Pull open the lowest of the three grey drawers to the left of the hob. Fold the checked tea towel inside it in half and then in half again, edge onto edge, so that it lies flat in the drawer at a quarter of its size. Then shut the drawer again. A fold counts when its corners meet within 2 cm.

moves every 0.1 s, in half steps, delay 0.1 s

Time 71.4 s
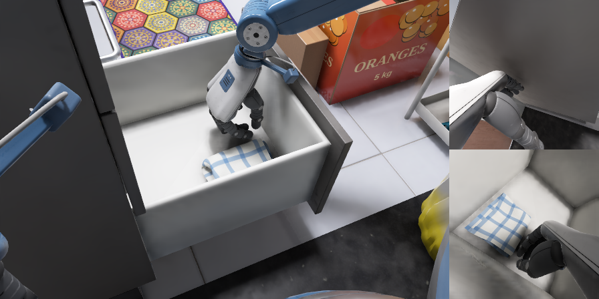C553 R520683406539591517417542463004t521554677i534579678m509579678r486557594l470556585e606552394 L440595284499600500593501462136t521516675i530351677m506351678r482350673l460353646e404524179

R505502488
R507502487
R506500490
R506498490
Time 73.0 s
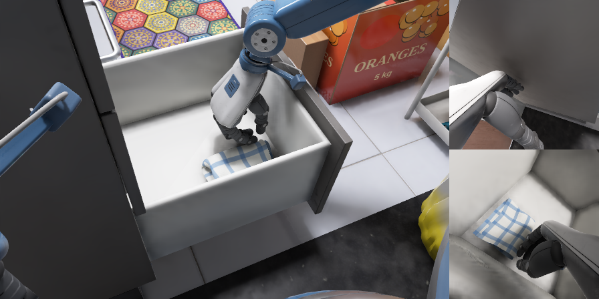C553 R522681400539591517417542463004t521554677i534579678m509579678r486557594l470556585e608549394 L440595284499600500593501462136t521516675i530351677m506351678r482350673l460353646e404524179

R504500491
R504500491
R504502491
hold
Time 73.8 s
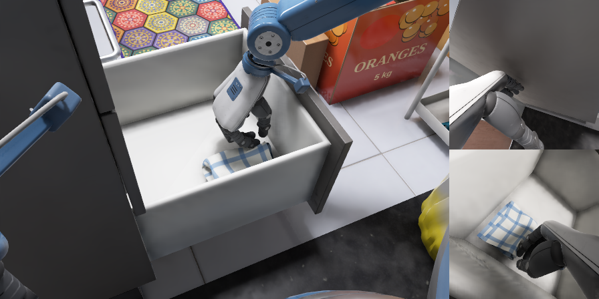C553 R523681398539591517417542463004t521554677i534579678m509579678r486557594l470556585e610548395 L440595284499600500593501462136t521516675i530351677m506351678r482350673l460353646e404524179

R482486521
R480468506
R478462480e503490505
R478472457
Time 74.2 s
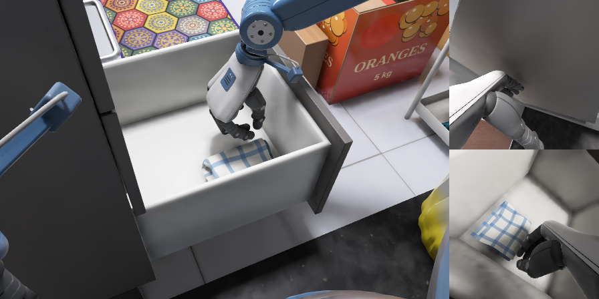C553 R519676401538591518417542463004t521554677i534579678m509579678r486557594l470556585e608547396 L440595284499600500593501462136t521516675i530351677m506351678r482350673l460353646e404524179

R482484453
R486492464
R492498480
R497502490
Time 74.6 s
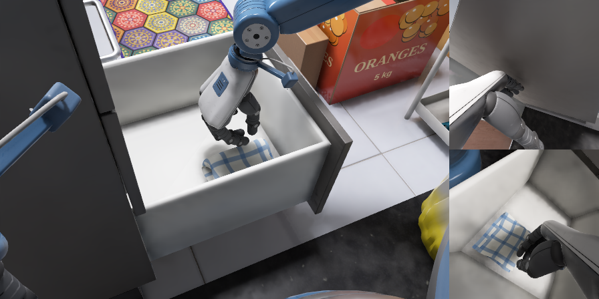C553 R516673392538591518417542463004t521554677i534579678m509579678r486557594l470556585e608548395 L440595284499600500593501462136t521516675i530351677m506351678r482350673l460353646e404524179

hold
hold
R497506486
R492512468
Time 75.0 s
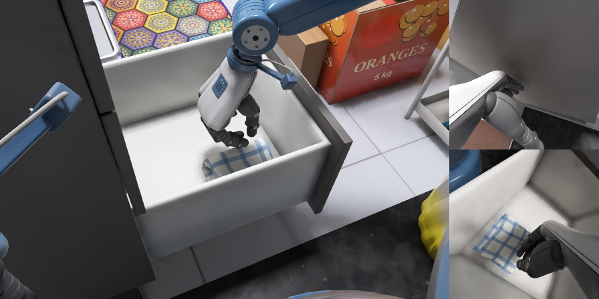C553 R516673392539591518417542463004t521554677i534579678m509579678r486557594l470556585e608548395 L440595284499600500593501462136t521516675i530351677m506351678r482350673l460353646e404524179

R488518455
R487522453
R489526463
R496530479
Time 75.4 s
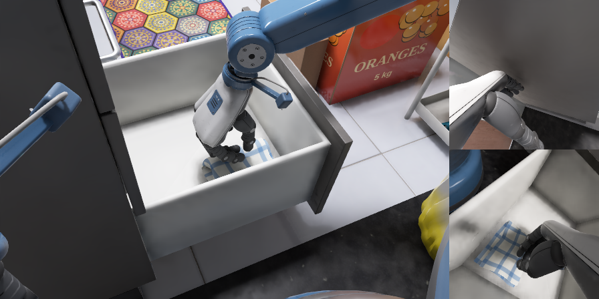C553 R513677383539591517417542463004t521554677i534579678m509579678r486557594l470556585e607554392 L440595284499600500593501462136t521516675i530351677m506351678r482350673l460353646e404525179

R499530494
R498528501
R491516514
R482506525
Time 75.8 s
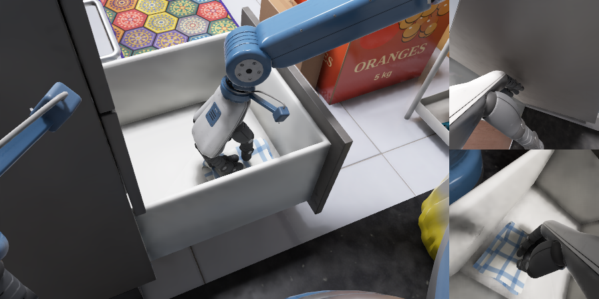C553 R513682381539591517417542463004t521554677i534579678m509579678r486557594l470556585e606559389 L440595284499600500593501462136t521516675i530351677m506351678r482350673l460353646e404524179

R476502535
R474502536m500501500
R475502538
R475502538m500501500
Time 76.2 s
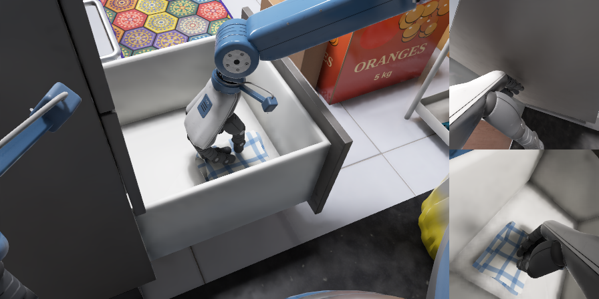C553 R508682388539591517417542463004t521554677i534579678m509579678r486557594l470556585e602560390 L440595284499600500593501462136t521516675i530351677m506351678r482350673l460353646e404525179

R474502536
R474502536
R480502531
R485498524
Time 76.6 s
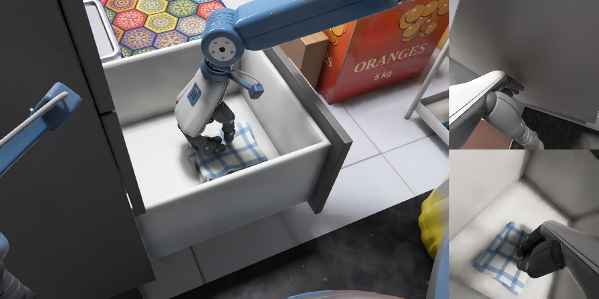C553 R502682396539591517417542463004t521554677i534579678m509579678r486557594l470556585e597562390 L440595284499600500593501462136t521516675i530351677m506351678r482350673l460353646e404525179

R493480513
R499460503501502502500t500498500i500501501m500503501
R505462497502512504500t500495500i500505500m500506500
R509478495502522508500t500492500i500508500m500508500
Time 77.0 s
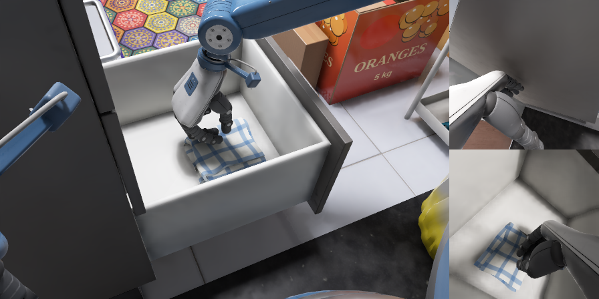C553 R501677398538591517417542464007t521553677i534580679m509581678r486557594l470556585e597560392 L440595284499600500593501462136t521516675i530351677m506351678r482350673l460353646e404525179

R513492495503530510500t500492500i500508500m500507500
R513496495504534512500i500505500
R512500494504536512500
R512502494504536512500
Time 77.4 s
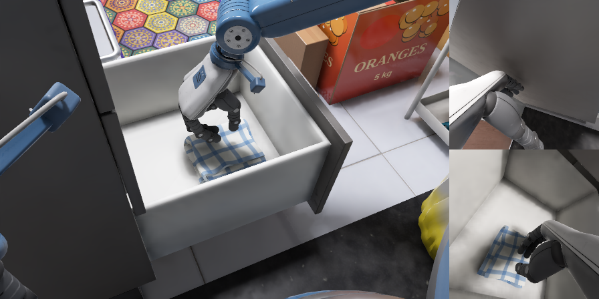C553 R503674397535593512409537482023t521545677i534588678m509589678r486557594l470556585e605556392 L440595284499600500593501462136t521516675i530351677m506351678r482350673l460353646e404525179

R512502494506536511500
R514502493506534511500e545520461
R516504492506534511500e546526454
R517504493506536511500
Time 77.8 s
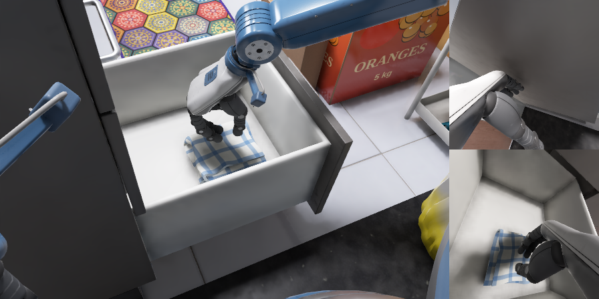C553 R506674395529596505405528511024t521544677i534589678m509589678r486557594l470556585e614558386 L440595284499600500593501462136t521516675i530351677m506351678r482350673l460353646e404524179

R514504493506536511500
R516504492505534509500
R515506490505534509500
R515504490506536511500
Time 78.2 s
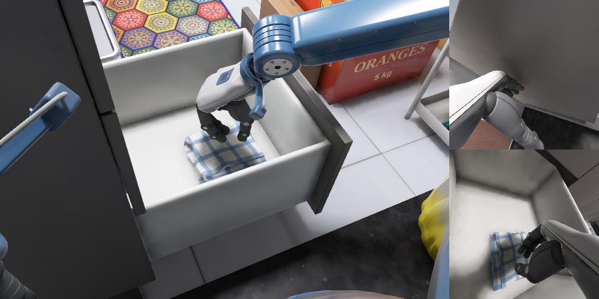C553 R508674393522598501409520536024t521544677i534589678m509589678r486557594l470556585e623564375 L440595284499600500593501462136t521516675i530351677m506351678r482350673l460353646e404524179

R515504490506536511500
R516506492507536510500
R515506490507534510500
R517506489506534508500
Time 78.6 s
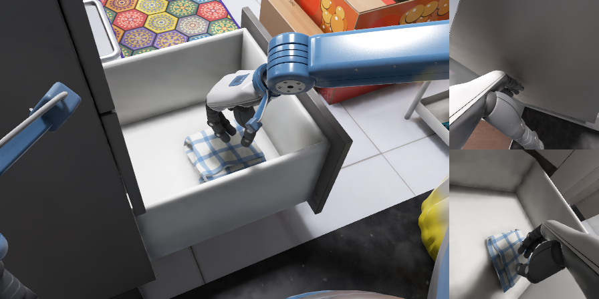C553 R511674391513599500420510559024t521544677i534589678m509589678r486557594l470556585e630574357 L440595284499600500593501462136t521516675i530351677m506351678r482350673l460353646e404524179

R515506490505536509500
R514506488506536511500
R514506488506536511500
R514504488506534508500
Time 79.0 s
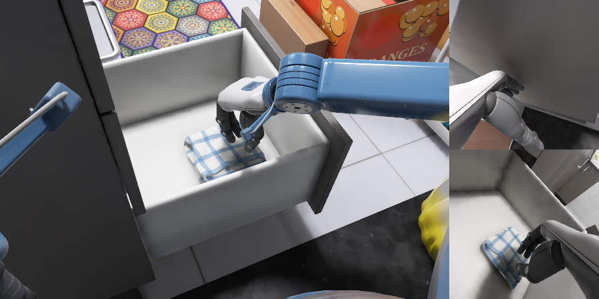C553 R514674389505600501438502578024t521544677i534589678m509589678r486557594l470556585e633583336 L440595284499600500593501462136t521516675i530351677m506351678r482350673l460353646e404524179

R512506489505532506500
R511506490505526506500
R506506495503518505500
R503504496501510502500
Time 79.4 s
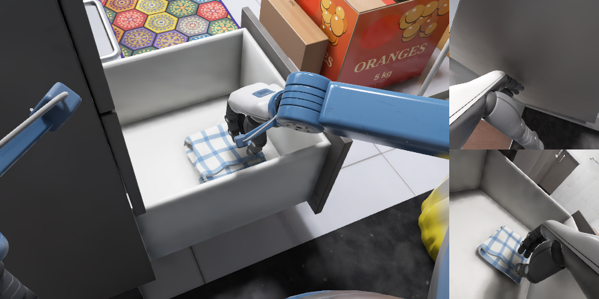C553 R516674388499600503456496590024t521544677i534589678m509589678r486557594l470556585e631590317 L440595284499600500593501462136t521516675i530351677m506351678r482350673l460353646e404524179

R501504497
R501504497502502499500
hold
R500502500500502500500
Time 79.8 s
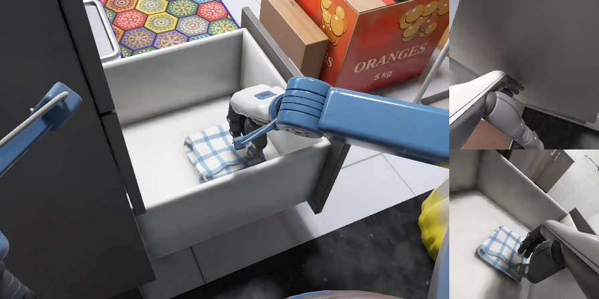C553 R516674387498600504459495591024t521544677i534589678m509589678r486557594l470556585e630591312 L440595284499600500593501462136t521516675i530351677m506351678r482350673l460353646e404524179

R498502501
hold
hold
hold
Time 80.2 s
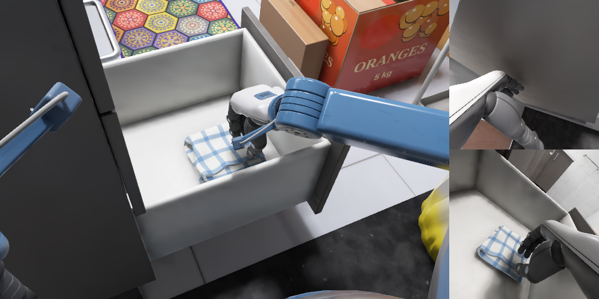C553 R516674387498600504459496591024t521544677i534589678m509589678r486557594l470556585e629592312 L440595284499600500593501462136t521516675i530351677m506351678r482350673l460353646e404524179

R502514499e501498502
R501526497
R503534496
R502532495
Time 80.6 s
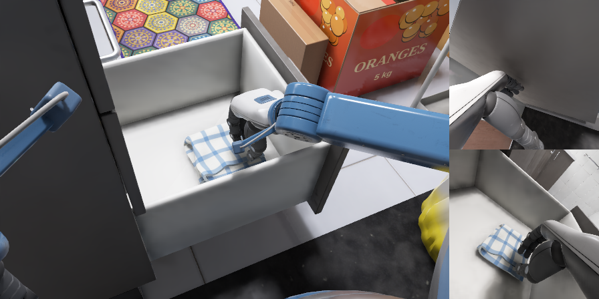C553 R516677387498600504459496591024t521544677i534589678m509589678r486557594l470556585e629592312 L440595284499600500593501462136t521516675i530351677m506351678r482350673l460353646e404524179

R503530496
R501526497
R500516500
hold
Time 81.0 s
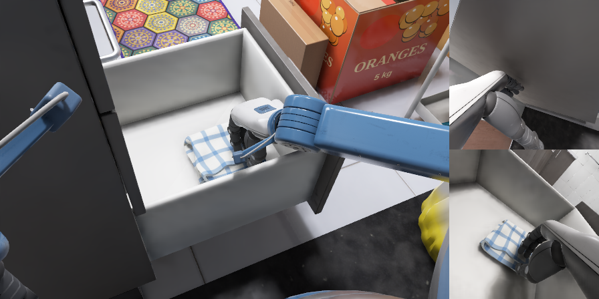C553 R516683386498600504459496591024t521544677i534589678m509589678r486557594l470556585e627593310 L440595284499600500593501462136t521516675i530351677m506351678r482350673l460353646e404524179

R500502500
hold
Rt500503500i500498500m500498500
Rt500506500i500495500m500495500
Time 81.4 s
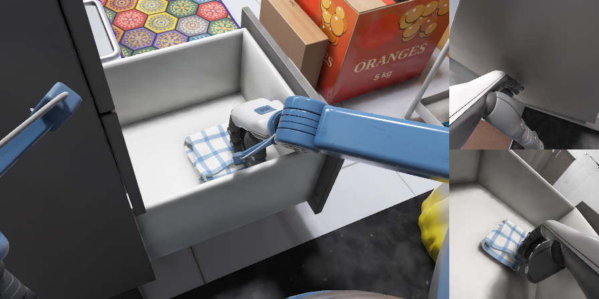C553 R516683386498600504459495591024t521544677i534589678m509589678r486557594l470556585e627593310 L440595284499600500593501462136t521516675i530351677m506351678r482350673l460353646e404524179

Rt500506500i500495500m500495500
Rt500505500i500494500m500494500
Rt500505500i500494500m500494500
Rt500505500i500494500m500494500
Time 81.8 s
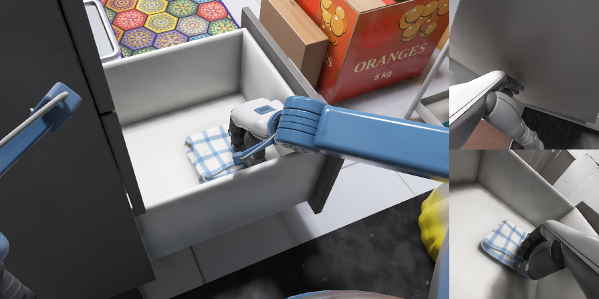C553 R516683386498600504459495591012t521550677i534583679m509583678r486557594l470556585e627593310 L440595284499600500593501462136t521516675i530351677m506351678r482350673l460353646e404524179

Rt500505499i500493499m500494499
Rt500506499i500493499m500494499
Ri500493500m500494500
Rt500505500i499494500m500495500
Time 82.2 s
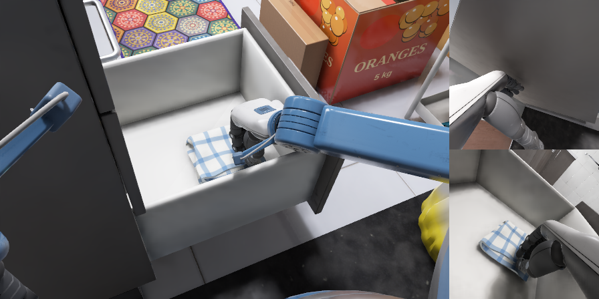C553 R516683386498600504459495591000t521555677i534577679m509577678r486557594l470556585e627593310 L440595284499600500593501462136t521516675i530351677m506351678r482350673l460353646e404524179

Rt500505500i499493499m500494499
Rt500502499i499495498m500497498
Rt501514495i498490497m499491496r500500498l500500498
Rt503526490i497488495m498486493r500500496l500500496
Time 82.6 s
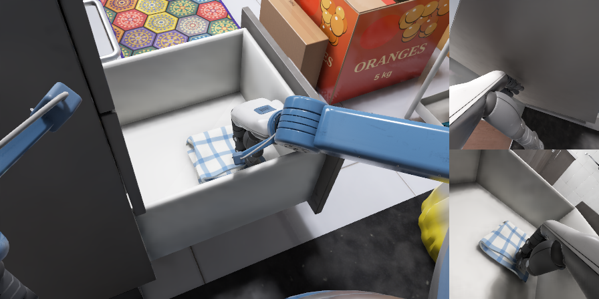C553 R516683386498600504459495591000t521555677i533568677m509575679r486557594l470556585e627593310 L440595284499600500593501462136t521516675i530351677m506351678r482350673l460353646e404524179

Rt504533487i496488495m498482491r500500496l501500496
Rr500500496l501501496
Rr500500496l501501496
Rr500501496
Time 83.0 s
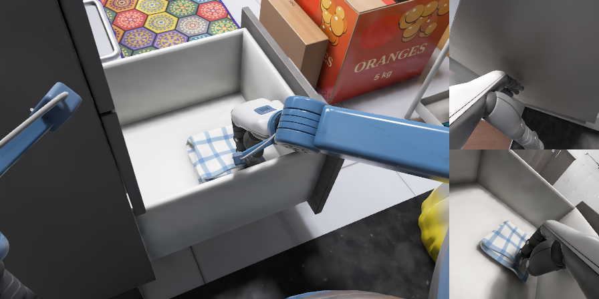C553 R516683386498600504459496591000t520557677i533567677m510574679r486557588l470556579e627593310 L440595284499600500593501462136t521516675i530351677m506351678r482350673l460353646e404524179

Rr500501496l500501497
Rr500501496l500501497
R500494500r500501496l500501497
R500486500r499501497l500501497
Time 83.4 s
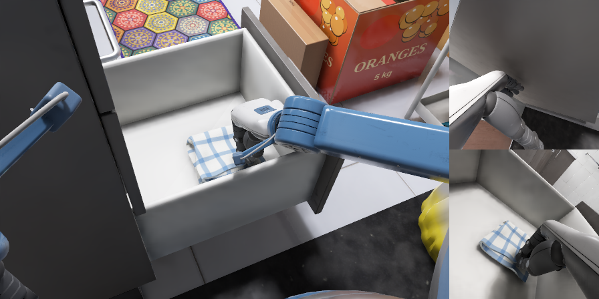C553 R516683386498600504459496591000t520557677i532567677m510574679r486558583l470558575e627593310 L440595284499600500593501462136t521516675i530351677m506351678r482350673l460353646e404524179

R499482503r499501497
R499484503r499502498l500501498
R498490501l500501499
R500498500r500502499
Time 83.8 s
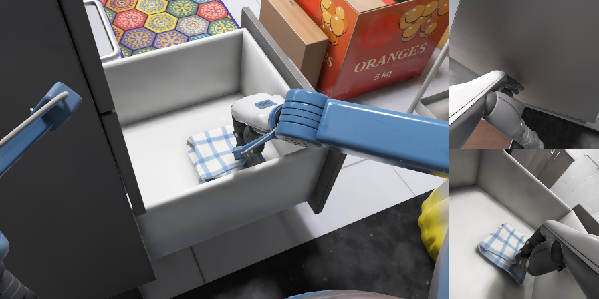C553 R516679386498600504459495591000t520557677i532567677m510574679r486560580l469559572e628592310 L440595284499600500593501462136t521516675i530351677m506351678r482350673l460353646e404524179

R500502500
hold
hold
R503504496
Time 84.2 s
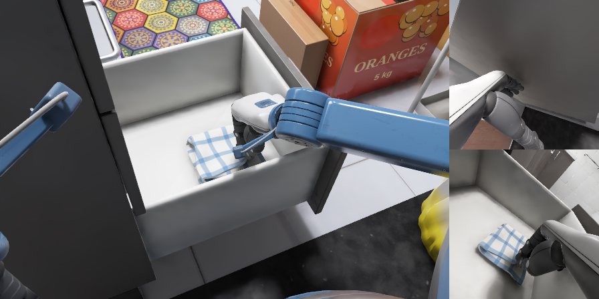C553 R516679386498600504459496591000t520557677i532567677m510574679r486561579l469560572e628592310 L440595284499600500593501462136t521516675i530351677m506351678r482350673l460353646e404524179

R503504492
R503504489
R504502491
hold
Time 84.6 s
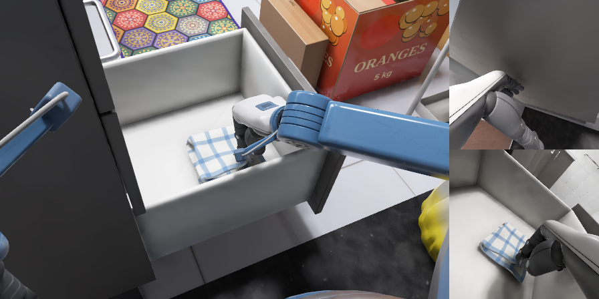C553 R517679384498600504459496591000t520557677i532567677m510574679r486561579l469560572e629592309 L440595284499600500593501462136t521516675i530351677m506351678r482350673l460353646e404524179

hold
hold
hold
R500508500497500499500
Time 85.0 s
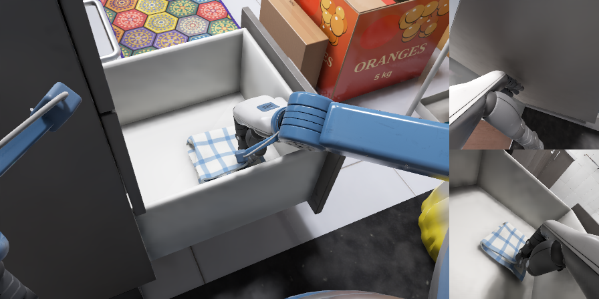C553 R517679384498600504459496591000t520557677i532567677m510574679r486561579l469560572e629592308 L440595284499600500593501462136t521516675i530351677m506351678r482350673l460353646e404524179

R500514500495500498500e499500516
R500516500494500497500e499500519
R500514500t504531487m497484491
R501510497497500499500t503522491i499496498m498490494r500499502l501499502
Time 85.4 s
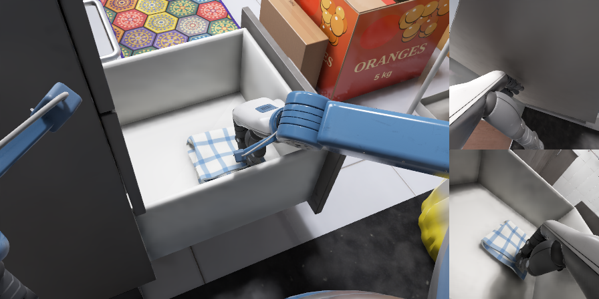C553 R517681384500600501459499591000t520557677i532567677m510574679r486561579l469560572e629592311 L440595284499600500593501462136t521516675i530351677m506351678r482350673l460353646e404525179

R503506496t502504497i501509500m499503497r500498505l502497507
R503502496t502491500i502516502m500511499r500497511l501497510
R503502496t501488501i501517500m500512500r500498507l501498508
R502502495t500487501i500516500m500510501l500499505
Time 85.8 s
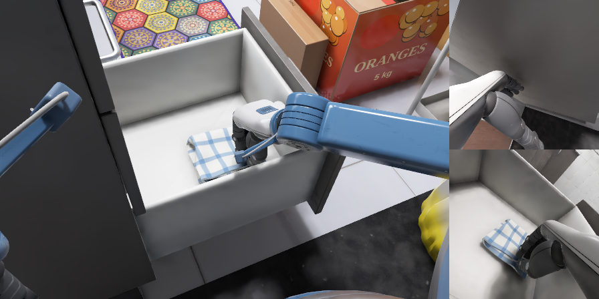C553 R518682383500600500459499591005t522554676i534578678m509582677r486558588l470556581e629592311 L440595284499600500593501462136t521516675i530351677m506351678r482350673l460353646e404524179

R501498497t500496500i500507500m500503500r500500503
R499484498i500501500l500500502
R501468502r500500503
R497460506497496499500i500499500m500499500r500500502
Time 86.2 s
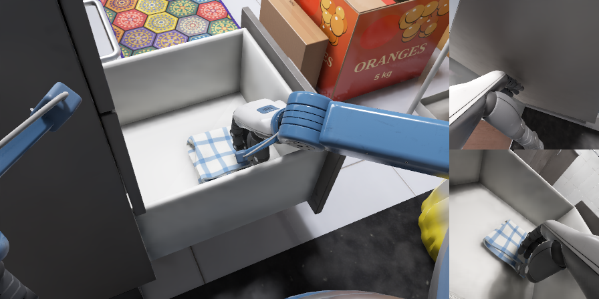C553 R518679382500600501459499591019t522546676i534587678m509587677r486557592l469556584e630592310 L440595284499600500593501462136t521516675i530351677m506351678r482350673l460353646e404524179

R490462516496492497500
R480470535494484497500
R471480552490476494500e499474618
R464486561489472492500e490466641
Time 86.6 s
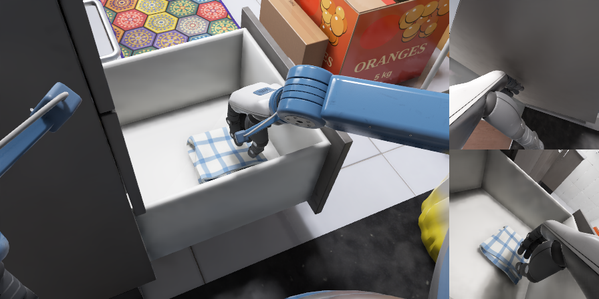C553 R516672387501600498452502588019t522546676i534586678m509586677r486557593l470556585e632589318 L440595284499600500593501462136t521516675i530351677m506351678r482350673l460353646e404524179

R465488563489470492500
R467488558490472494500
R471488549491476496500
R482492534493484499500
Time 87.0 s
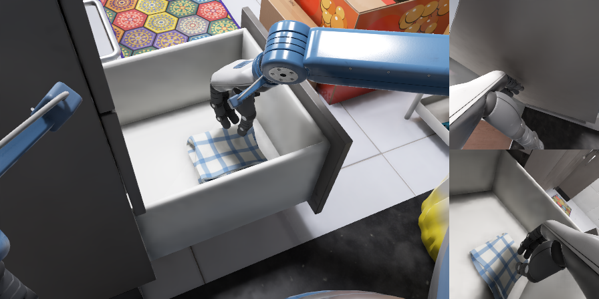C553 R509669398509599492436512576019t522546676i534587678m509586677r486557593l470556585e628582346 L440595284499600500593501462136t521516675i530351677m506351678r482350673l460353646e404524179

R490496523496490500500
R495500512
hold
hold
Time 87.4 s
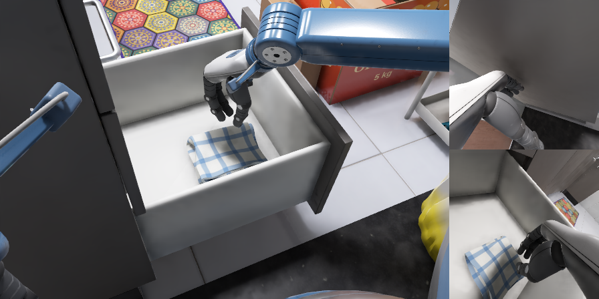C553 R507668402510599490431514571019t522546676i534587678m509586677r486557593l470556585e626578356 L440595284499600500593501462136t521516675i530351677m506351678r482350673l460353646e404524179

hold
R504494498501494502500t500501500i500499500m500499500
R505482497502488504500t500504500i500496500m500496500
R510468497501480506500
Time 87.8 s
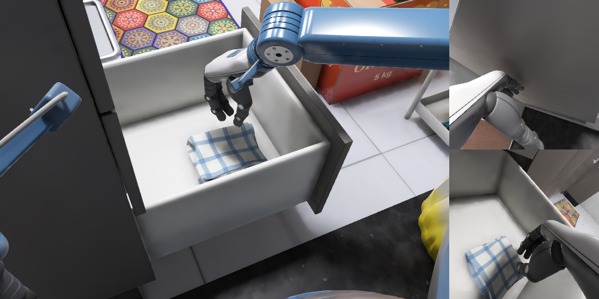C553 R508667402509599491429513569017t522547676i534586678m509586677r486557593l470556585e626577356 L440595284499600500593501462136t521516675i530351677m506351678r482350673l460353646e404524179

R511456494503474510500t500504500i500496500m500496500
R513448495504468512500t500503500i500496500m500496500
R514446493503466510500t500503500i500496500m500496500
R515446494501466511500t500504500i500496500m500496500
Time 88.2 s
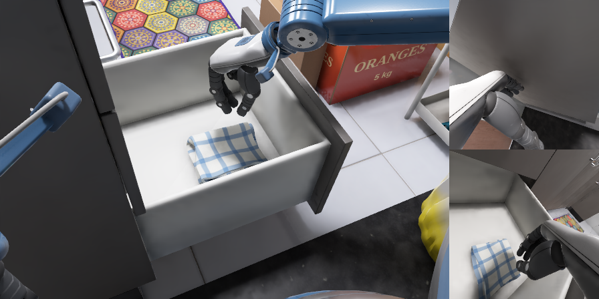C553 R510657401504600496416506554007t522552676i534580678m509580678r486557593l470556585e635566362 L440595284499600500593501462136t521516675i530351677m506351678r482350673l460353646e405524179

R517446493501466511500i500495500m500496500
R515444494502464512500t499504500i500495500m500496500
R515446494503464510500t499504500i500496500m500496500
R512450494500468509500t500504500e506382563
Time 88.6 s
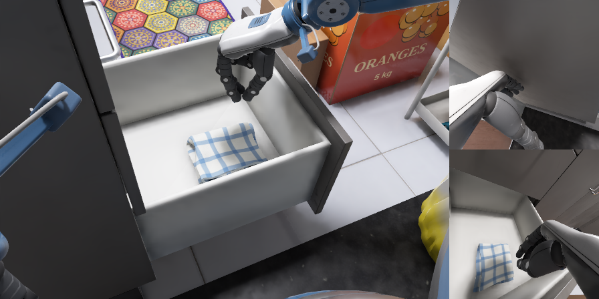C553 R513646399497600499405498531000t521556676i534575678m509575678r486557593l470556585e642545373 L440595284499600500593501462136t521516675i530351677m506351678r482350673l460353646e405524179

R511454494500470509500t500503499i499498499m500499499e498394553
R511458494500472509500t501512496i498493498m500494497r500500497l501500497e500418534
R510462497501474506500t503522491i497489496m499489495r500500496l501500496e508448511
R511464499501476506500t502514495i498493497m499493497r500500496l502501496e519482488
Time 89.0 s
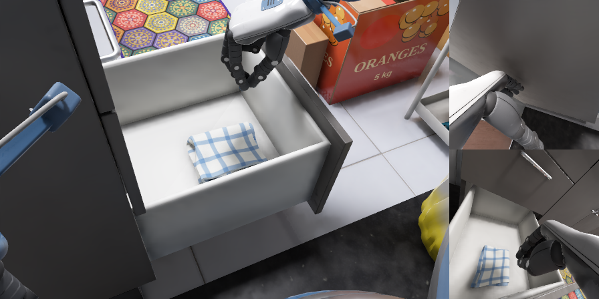C553 R515636397491600500401491510000t521560676i533572678m509573677r486557592l470556583e644524382 L440595284499600500593501462136t521516675i530351677m506351678r482350673l460353646e404524179

R508468498501478506500t501505498i499497499m500498499r500500496l501501496e524502476
R508474498500482504500t501501500i500499500m501500500r500500496l501501496e521510475
R506482499499488503500t500501500i500499500r500501496l500500497e516514478
R503490501498492501500i500499499l499501498e510520481
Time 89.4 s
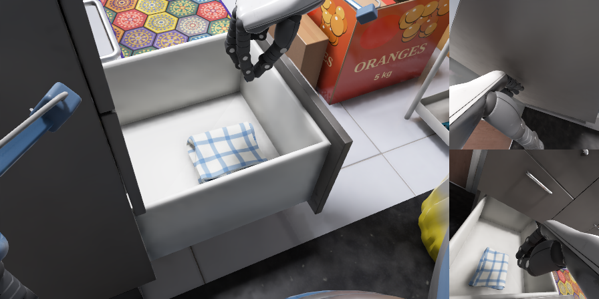C553 R517629397487599500401487495000t521559676i534572678m509573677r486557586l471557578e648523378 L440595284499600500593501462136t521516675i530351677m506351678r482350673l460353646e404524179

Rt500502499m499500500r499502499
Rr499501500l500500501
R500502500500500500500m500499500
R500502500t500502500r500500501
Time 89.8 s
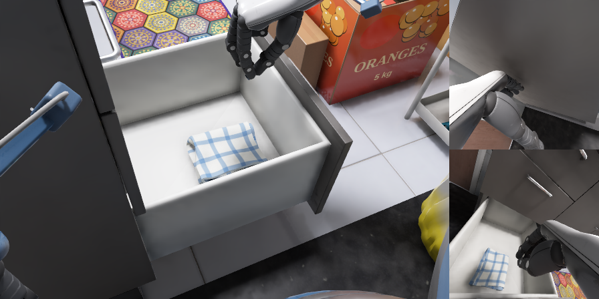C553 R517628397486599499401486493000t521559676i534573678m508573678r486559585l469558577e649525376 L440595284499600500593501462136t521516675i530351677m506351678r482350673l460353646e404524179

R501502502
R517500502498500505500e522522464
R538498498498498510500e544550420
R562498493497498515500e559566384
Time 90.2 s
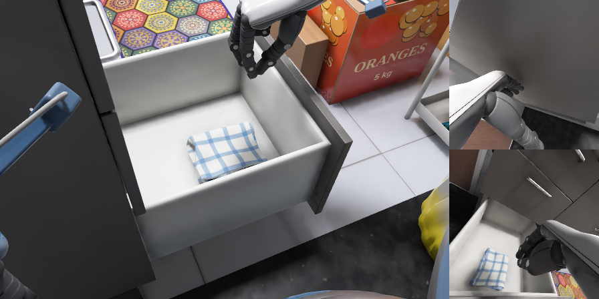C553 R518627397485599499401485493000t521559676i534573678m509573678r486559586l469557578e651527373 L440595284499600500593501462136t521516675i530351677m506351678r482350673l460353646e405524179

R575496492495496521500e558566368
R584494492497496524500e548564360
R588494492495496525500e536562362
R592494490495496525500e522558369
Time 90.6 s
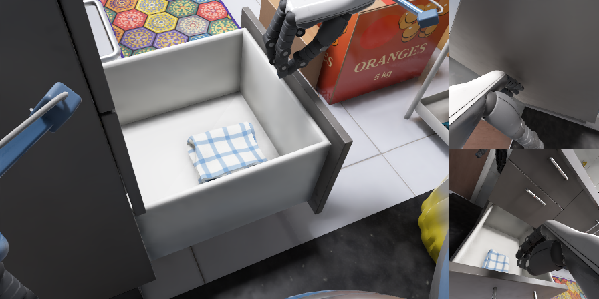C553 R534625395469595498405469490000t521559676i534573678m509573678r486559586l469557578e662540347 L440595284499600500593501462136t521516675i530351677m506351678r482350673l460353646e405524179

R597494492494494528500e510552382
R603498489493492531500e494558390
R589514489494494528500e471578402
R567534485493496522500e456586419
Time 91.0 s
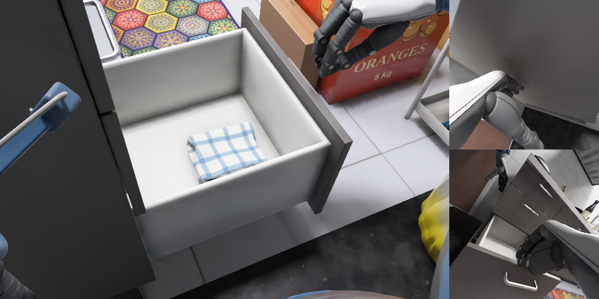C553 R553622392449586494415449487000t521559676i534573678m509573678r486559586l469557578e665553320 L440595284499600500593501462136t521516675i530351677m506351678r482350673l460353646e404524179

R538554482495496512500e460566453
R516566483
R501570484
R494568485
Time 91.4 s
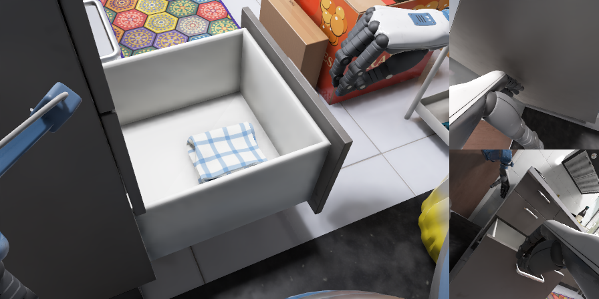C553 R560633389442581492420441487000t521559676i534573678m509573678r486559586l469557578e657567307 L440595284499600500593501462136t521516675i530351677m506351678r482350673l460353646e404525179

R494554488
R495540491
R498520496
R499508498
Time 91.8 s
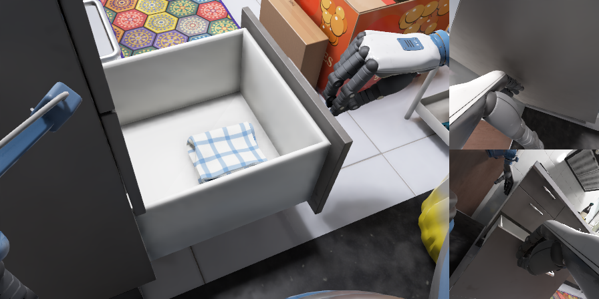C553 R559643386443581491420442487000t521559676i534573678m509573678r486559586l469557578e653572306 L440595284499600500593501462136t521516675i530351677m506351678r482350673l460353646e404525179

hold
hold
R484502495
R467502488e498500496
